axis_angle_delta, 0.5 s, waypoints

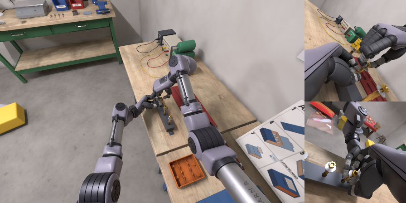R 662 -186 899, 1 0 -100, 16 99 0, 13, tips 16 27 109, 23 66 110, 5 44 74, -11 40 66, -27 38 59. L 660 -183 870, -24 -96 -16, -97 25 0, 5, tips 15 -38 124, 21 -57 125, 5 -58 125, -12 -43 56, -28 -41 51. Base. Head -16 52. Camera 233 -20 1457, 60 -17 -78, -27 -96 0

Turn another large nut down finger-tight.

right position: -0.1 0.0 0.0; rotation: 0.00 0.04 1.00 4.9; gripper: 1.4; thumb: 0.0 -0.1 -0.1; index: 0.0 0.0 0.0; middle: 0.0 0.0 0.0; ring: 0.0 0.0 0.0; little: 0.0 0.0 0.0
left position: -0.1 0.0 0.0; rotation: -0.43 -0.86 -0.28 0.3; gripper: 0.0; thumb: 0.2 -1.5 -0.6; index: -0.1 0.8 -0.3; middle: 0.0 0.7 -0.3; ring: 0.0 0.1 0.0; little: 0.0 0.1 0.0
base: 0.0 0.0 0.0
